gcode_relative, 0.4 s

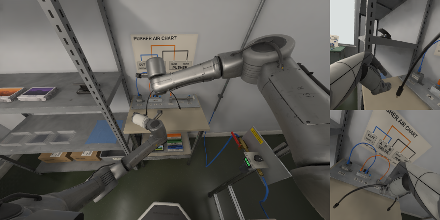R 709 66 289, 14 -1 -99, 98 -11 14, 0, tips 17 44 135, 18 55 135, 7 48 67, -11 46 60. L 645 203 118, 75 20 -62, -1 -95 -32, 13, tips 15 -30 134, 17 -71 136, 7 -47 80, -11 -43 71. Base. Head 3 44. Camera 139 5 670, 71 4 -70, 5 -100 0

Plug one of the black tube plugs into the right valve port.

T1 G91 G1 X0.7 Y5.2 Z1.0 A0.0 B-0.4 C-0.5 S0.0
T2 G91 G1 X4.1 Y-3.9 Z-1.6 A-2.9 B-4.1 C3.1 S12.5
